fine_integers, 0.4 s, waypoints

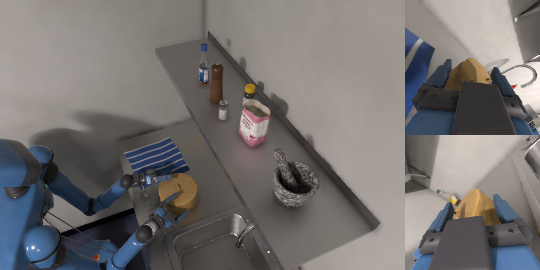R 642 -114 102, 93 38 0, 28 -68 -67, 94. L 645 70 102, 98 -21 0, -15 -73 67, 94. Camera 447 -878 1401, 26 64 -72, 92 -38 0
64154,-11420,10153,-17760,3114,-15318,9400,64538,7015,10242,17926,4821,16548,9400

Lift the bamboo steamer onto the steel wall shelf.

64183,-9522,9759,-17853,3080,-15321,9400,64473,5065,9765,17843,4891,16650,9400
